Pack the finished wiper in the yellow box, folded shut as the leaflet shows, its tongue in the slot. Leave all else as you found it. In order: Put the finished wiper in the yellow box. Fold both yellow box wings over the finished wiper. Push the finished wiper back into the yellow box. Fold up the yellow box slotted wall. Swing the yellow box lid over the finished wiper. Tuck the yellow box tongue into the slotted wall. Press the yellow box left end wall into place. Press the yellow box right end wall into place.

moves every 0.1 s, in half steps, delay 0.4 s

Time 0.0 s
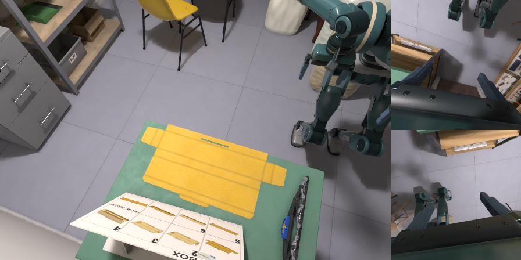C561 R598665392500600501403500524110e577623463 L660680355500600500597500478110e728657352

hold
R500496500 L500496500
R500486500e500486500 L500486500e500486500
R500470500e500470500 L500470500e500470500
R500456500e500458500 L500458500e500458500
R500448500e503452499 L500448500e497452501
R500450500e503452499 L500448500e497452501
R500454500e500456500 L500454500e500454500
R500456500e500456500 L500456500e500456500
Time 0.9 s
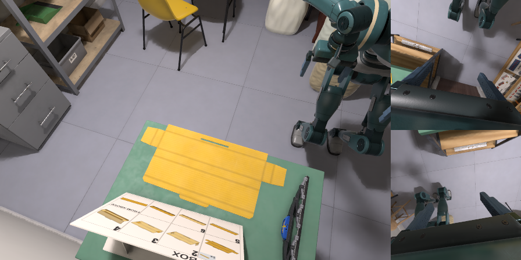C561 R598660392500600501403500524110e577619463 L660676355500600500597500478110e728654352

R500458500e500456500 L500458500e500456500
R500456500e500456500 L500454500e500456500
R500458500e500458500 L500458500e500458500
R500458500e500458500 L500460500e500458500
R500460500e500458500 L500460500e500460500
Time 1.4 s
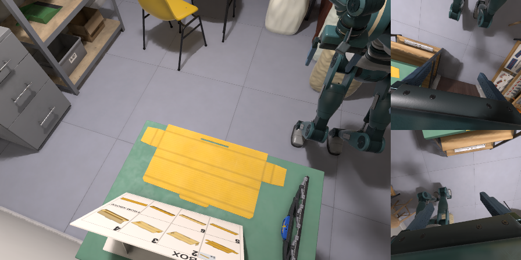C561 R598647392500600501403500524110e577607463 L660663355500600500597500478110e728641352

R500460500e500458500 L500458500e500458500
R500466500e497462501 L500466500e501462498
R500478500e496472500 L500478500e503472499
R500492500
hold
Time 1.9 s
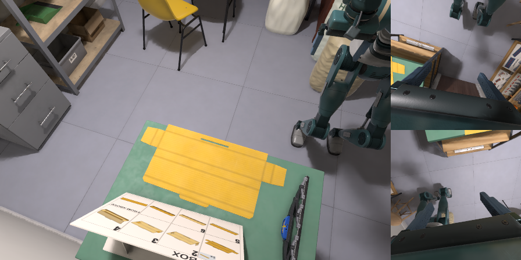C561 R598636392500600501403500524110e577596463 L660652355500600500597500478110e728630352

hold
hold
hold
R500498500
B500499500
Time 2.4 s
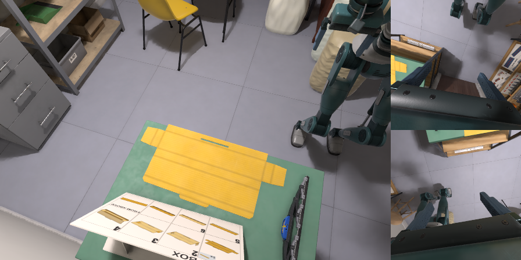C561 R598633392500600501403500524110e576590463 L660648355500600500597500478110e728624352

B501496500
B502494499
B503491499
B504489499
B504487499
B505485499
B505483499
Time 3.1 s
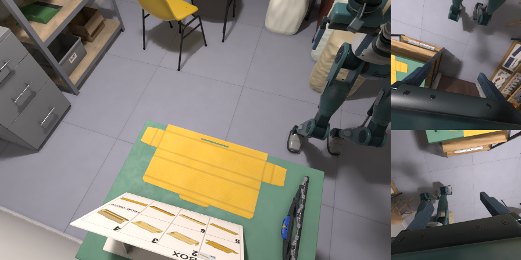C561 R596632392500600501403500524110e575590463 L659648355500600500597500477110e726624352

B506481499
B507479498
B508476498
B508474498
B509473498
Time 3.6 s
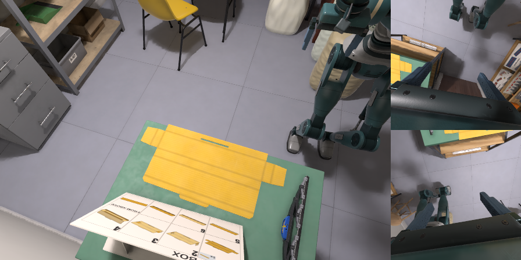C561 R589632392500600501403500524110e568590463 L651648355500600500597500477110e719624351

B509471498
B510469498
B510468498
B511467497
B511465497
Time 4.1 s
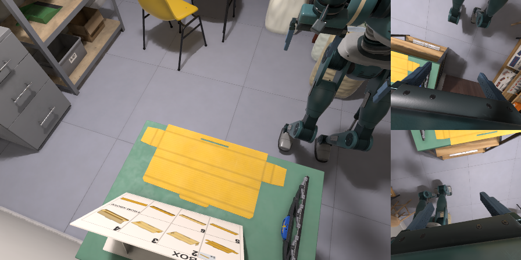C561 R575632392500600501403500525110e555590463 L637648354500600500597500476110e705624350

B511464497
B512463497
B512462497
B512461497
B513459497
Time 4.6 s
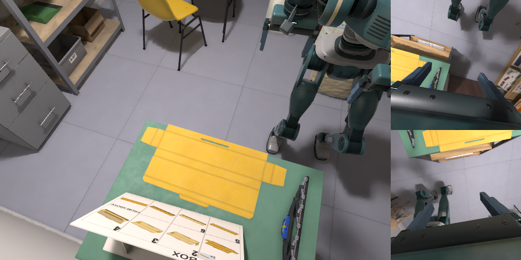C561 R556632392500600501403500526110e537590463 L618648353500600500597500475110e686624349

B513459497
B513459497
B513459497
B513459497
B513458497
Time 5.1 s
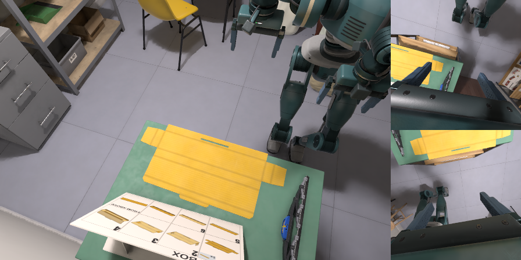C561 R535632392500600501404500527110e515590463 L596648353500600500597500474110e663624348

B514458497
B514458497
B513459497
B512459497
B512460497
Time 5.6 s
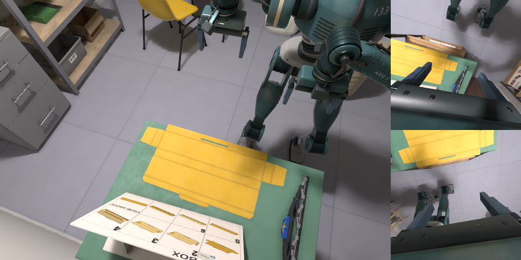C561 R511632392500600501404500528110e493590464 L572648353500600500596500473110e639624347

B513460497
B513461497
B512462497
B512463497
B511465497
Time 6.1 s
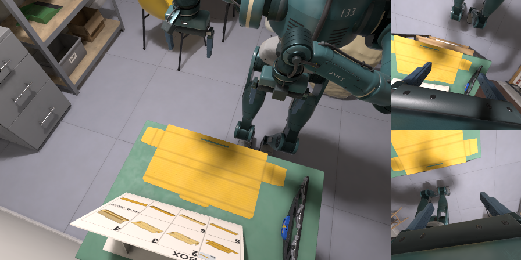C561 R488632393500600501404500529110e470590465 L548648353500600500596500472110e615624346

B511466497
B510467497
B510468498
B509470498
B509472498
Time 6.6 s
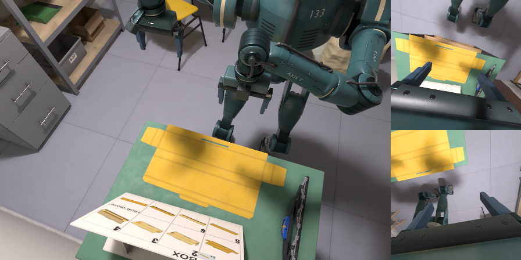C561 R466632394501600501405500530110e449590466 L526648353500600500596500471110e593624345

B509474498
B508476498
B507478498
B506480498
B506481499
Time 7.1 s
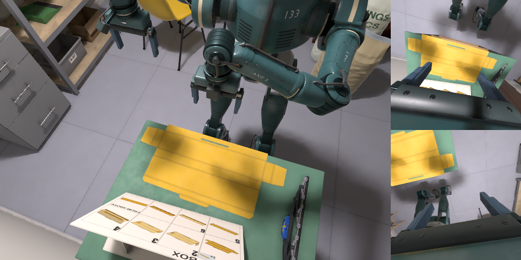C561 R448632395500600501405500531110e432590467 L508648353500600500596500470110e575624345

B505484499
B505486499
B504488499
B503490499
B502493499
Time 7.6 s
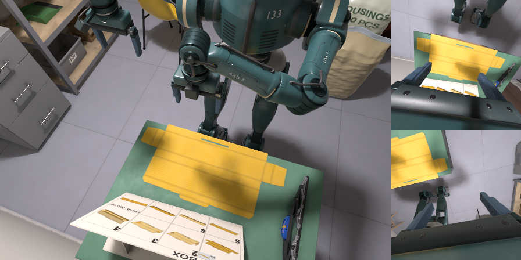C561 R436632396500600501405500531110e420590468 L495648354500600500595500470110e562624345

B501496500
B501498500
hold
hold
hold
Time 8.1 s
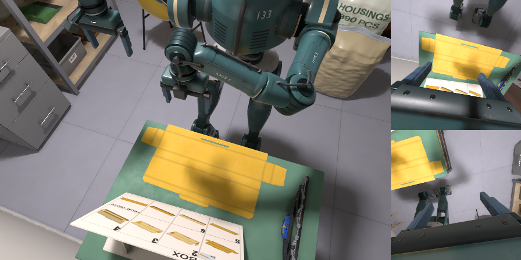C561 R429632396501600501405500532110e414590468 L488648354500600500595500469110e556624345

L503500499500500500475
L512504492e517492492
L523506484e533484486
L531508477e542480484
L534510474e547482484
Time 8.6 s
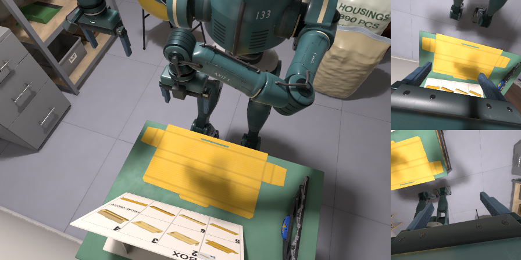C561 R429632396500600501405500532110e414590468 L488648354500600500595500469110e555624345

L539510472e551482484
L543510469e555480486
L547516465e560478488
L549516461e563474492
L552514460e562476494
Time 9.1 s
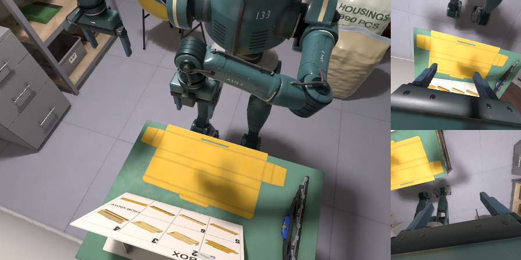C561 R429632396501600501405500532110e414590468 L495650349500600500595500469085e564621342

L554516459
L558520456
L560522455
L561522453
L562524452
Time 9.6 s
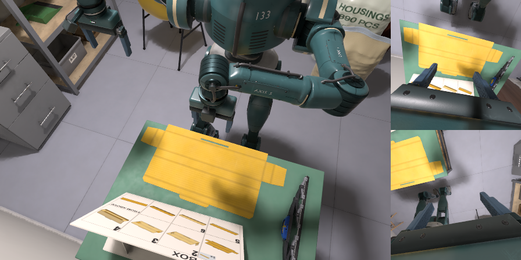C561 R429632396500600501405500532110e414590468 L508654339500600500595500469085e579615339

L563526450e556512504
L564528448
L564530448
L565532446
L563532445
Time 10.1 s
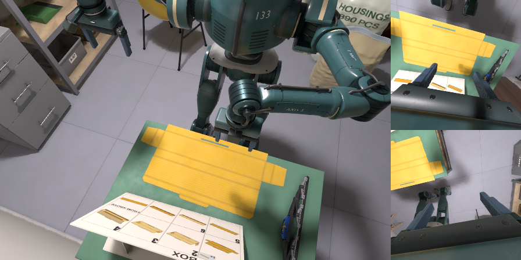C561 R429632396501600501405500532110e414590468 L524660327500600500595500469085e595619338

L562532447
L560534446
L560538446e531510510
L557540447
L555540448
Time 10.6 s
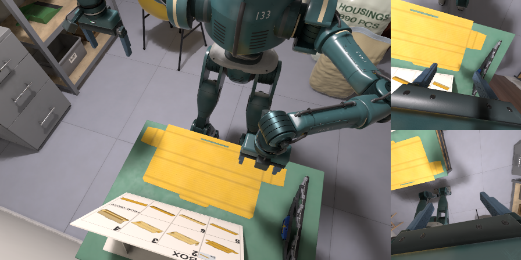C561 R429632396500600501405500532110e414590468 L541668312500600500595500469085e608624340

L551542451
L549542452
L542542456
L538542456
L534544459
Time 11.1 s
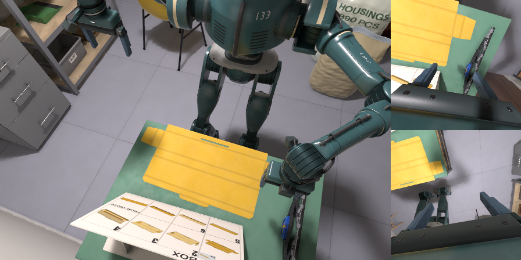C561 R429632396500600501405500532110e414590468 L556678299500600501595500469085e616628342

L529544461
L522544466
L519542469
L515540472
L511538476
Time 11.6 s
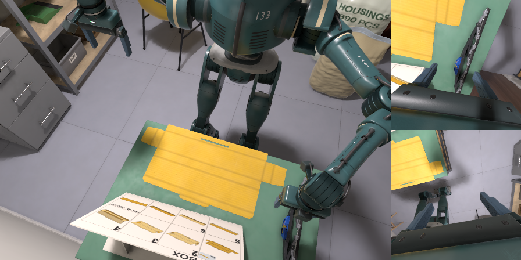C561 R429632396500600501405500532110e414590468 L566689287500600501595500469085e617632343

L507536479
L506532483
L502518490
hold
hold
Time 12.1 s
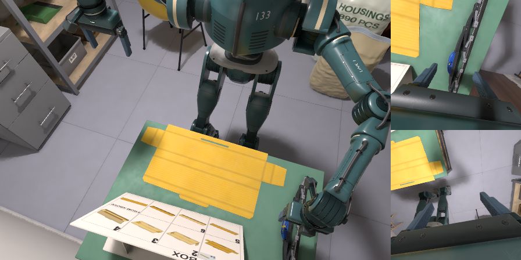C561 R429632396500600501405500532110e414590468 L571700280500600501595500469085e613637342

L498514499500502500495
L499530497
L501540498
L501538498
L501536498
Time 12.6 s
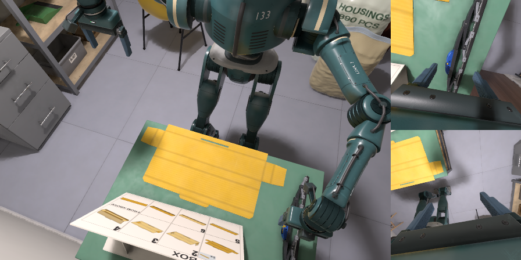C561 R429632396500600501405500532110e414590468 L571704278500600500595500469084e610639341

L498532499
L500522500
hold
hold
hold
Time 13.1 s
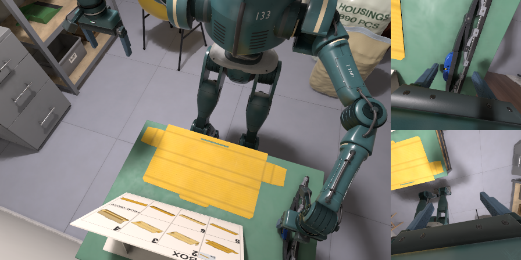C561 R429632396500600501405500532110e414590468 L571713277500600500595500469080e608643341

L500502500
L500504500
L500504500
L500504500
L500504500
L500504500
L500504500
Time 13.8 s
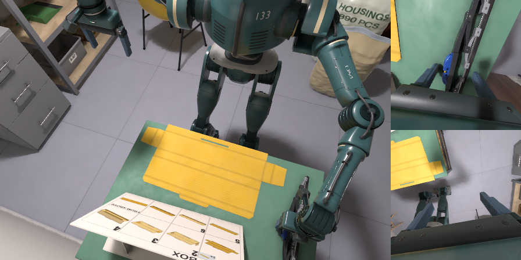C561 R429632396500600501405500532110e414590468 L571716277500600500595500469080e607645342

L500504500
L500504500
L500504500
L499504502
L500506500
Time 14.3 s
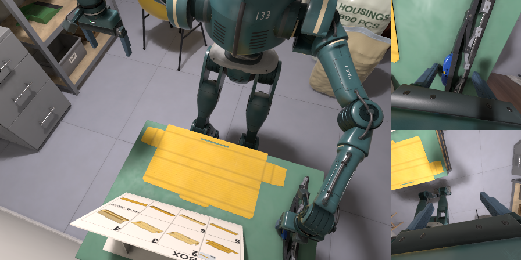C561 R429632396500600501405500532110e414590468 L571717277500600500595500469080e606645342

L500500500
hold
hold
hold
hold
hold
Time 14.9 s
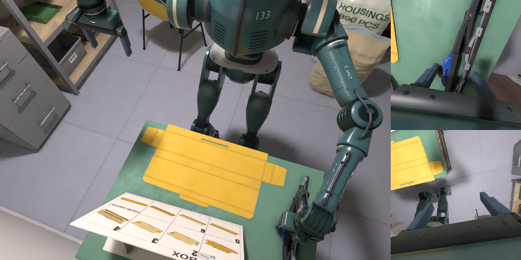C561 R429632396500600501405500532110e414590468 L571717277500600500595500469080e606646342

hold
L500500500498498499496
hold
L500500500499500502496
L503500499500500500496
L503500499500500500500
L500500500500500500496
hold
L500500500500500500496
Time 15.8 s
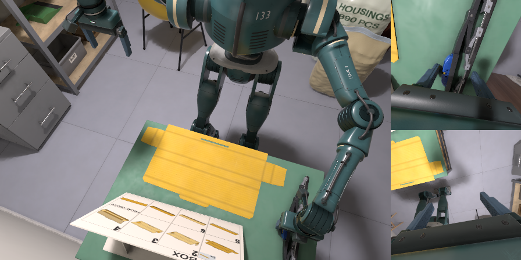C561 R429632396500600501405500532110e414590468 L571717277500600500595500469076e607646342

hold
L500500500500500500496
hold
L500500500500500500496
hold
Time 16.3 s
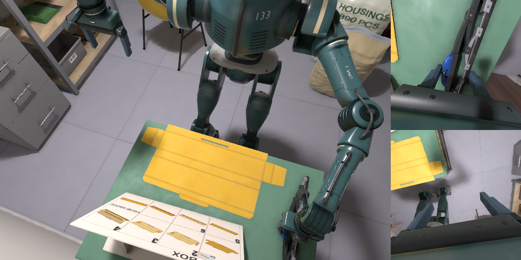C561 R429632396500600501405500532110e414590468 L571717277500600500595500469064e607646342

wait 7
L501490503
L502480505
L504472506
L504472511
L505472513
L507474519
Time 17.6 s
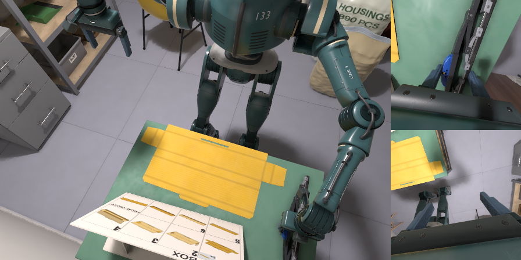C561 R429632396500600501405500532110e414590468 L571716278500600500595500469062e607646342

L509476524
L509476528
L507478532
L508480535
L508482539
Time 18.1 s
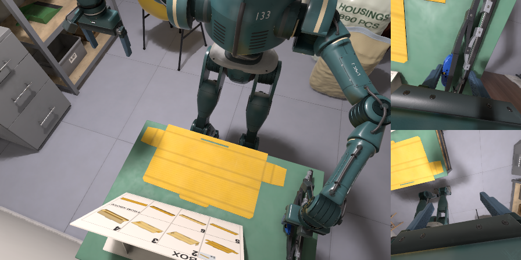C561 R429632396500600501405500532110e414590468 L573709281500600499595499469062e613643343

L507484543
L502488547502506501500
L500490548502512501500e530488516
L496492551500518500500
L494492552500520500500
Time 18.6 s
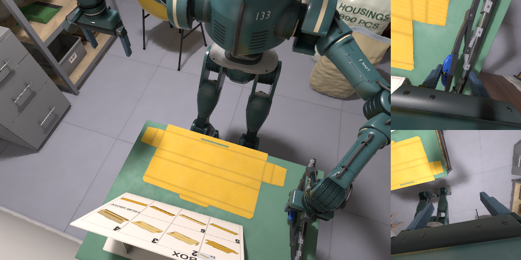C561 R429632396500600501405500532110e414590468 L575703290500600499595500469062e623640347

L490496555503520499500
L486496553503522499500
L480496553500524500500
L476498553500526500500
L472500551500528500500
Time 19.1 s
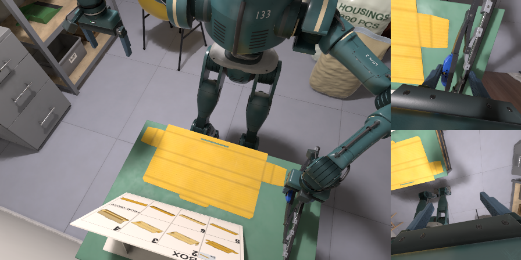C561 R429632396500600501405500532110e414590468 L574701304500600499590500457062e631638351

L467500548502530501500
L461500546502530501500
L459500547500532500500
L457502542500532500500
L453502540500534500500e472500480
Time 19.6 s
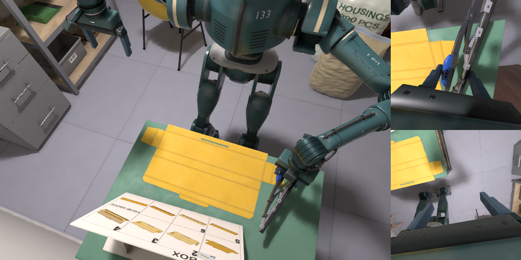C561 R429632396500600501405500532110e414590468 L568701317500600499578499437062e634638353

L450502536500534500500
L447500533500534500500
L446500530502534501500
L446502526500534500500
L447504524500532500500
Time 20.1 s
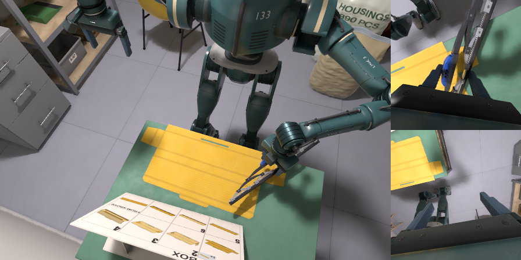C561 R429633396500600501405500532110e414590468 L557702329500600499556499417062e630640350

L446504521500532500500
L447504520500532500500
L445504519500532500500
L449504516500530500500
L449502514500530500500
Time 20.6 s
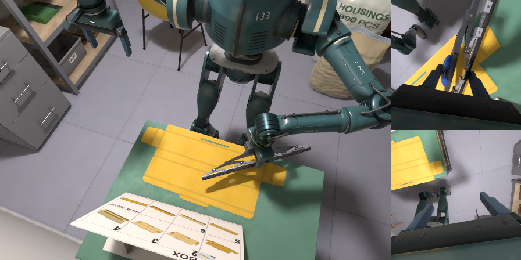C561 R429632396500600501405500532110e414591468 L543702336500600500528500404062e618641344

L450502512500528500500e450498490
L448504511499528502500
L451506510499526502500
L454508510500524500500
L455506506500520500500
